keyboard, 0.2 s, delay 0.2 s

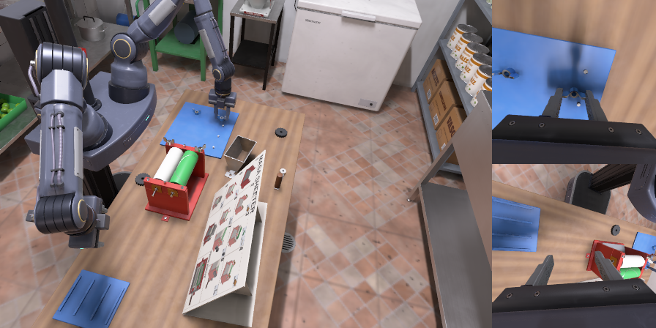R -306 727 428, -3 91 42, -7 -42 90, 72. L -31 902 1107, 0 100 0, 99 0 -15, 39. Base. Camera 933, 6 73 68, 100 -8 0

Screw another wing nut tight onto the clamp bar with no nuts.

L> a3 r23 s7 q7 x11
